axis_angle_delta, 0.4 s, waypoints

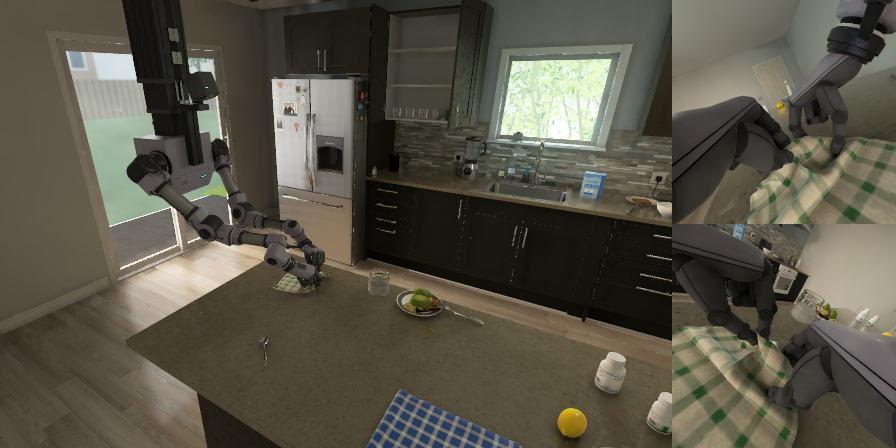R 681 -46 23, 10 24 -97, 92 34 18, 34, tips 15 22 124, 23 72 125, 5 70 125, -11 40 66, -27 38 60. L 678 12 52, 39 -45 -80, -75 36 -56, 0, tips 14 -39 124, 21 -50 125, 5 -45 124, -12 -43 56, -28 -40 51. Base. Camera 1280 -1278 852, -34 86 -37, 93 36 0

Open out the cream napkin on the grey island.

right position: -0.5 -0.2 0.0; rotation: 0.37 -0.92 0.11 4.1; gripper: 2.2; thumb: 0.0 0.6 0.0; index: 0.0 -0.6 0.0; middle: 0.0 -0.8 0.0; ring: 0.0 0.0 0.0; little: 0.0 0.0 0.0
left position: 0.0 0.0 0.0; thumb: 0.5 -3.1 -1.5; index: -0.1 1.7 -0.8; middle: 0.0 1.2 -0.8; ring: 0.0 0.1 0.1; little: 0.0 0.0 0.0
base: 0.0 0.0 0.0
